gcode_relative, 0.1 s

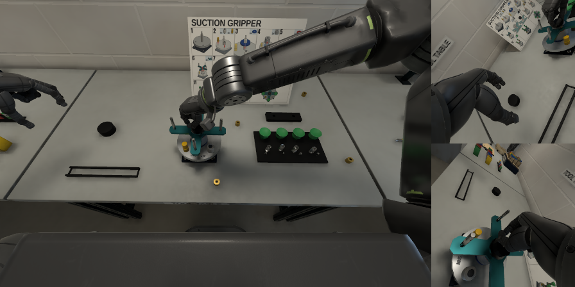R 412 70 132, 0 1 -100, 50 87 1, 0, tips 22 50 93, 13 54 104, 5 37 53, -8 36 47, -18 35 42. L 380 403 221, 0 0 -100, -91 42 0, 64, tips 12 -1 105, 20 -78 105, 5 -78 105, -9 -34 56, -18 -33 50. Base. Head 0 57. Camera 122 9 493, 54 -1 -84, 0 -100 1

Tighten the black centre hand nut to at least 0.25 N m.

T1 M100 (thumb) -0.3 -5.1 2.2
T1 M100 (index) -1.9 6.7 4.1
T1 M100 (little) 0.2 -0.5 1.5
T2 G91 G1 X0.3 Y-0.2 Z0.0 A0.0 B0.0 C0.0 S64.6
